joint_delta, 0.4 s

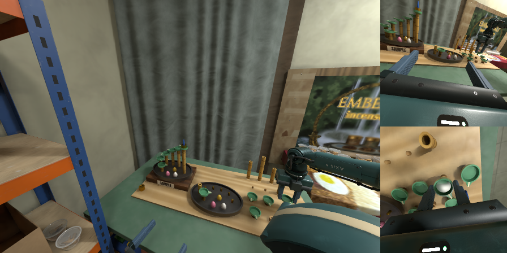R joints 81 118 -96 95 -87 76 -142, 182 -647 69, 0 0 -100, -88 -48 0, 42. L joints 28 22 -73 112 154 7 59, 344 -157 111, 33 -94 7, -94 -34 0, 110. Torso joints 357. Base. Head -38 18. Camera 103 -57 529, 75 -58 -31, -61 -79 0

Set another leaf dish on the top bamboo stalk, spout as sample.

R485510592522512577512497 L507501497505504507502500 T496
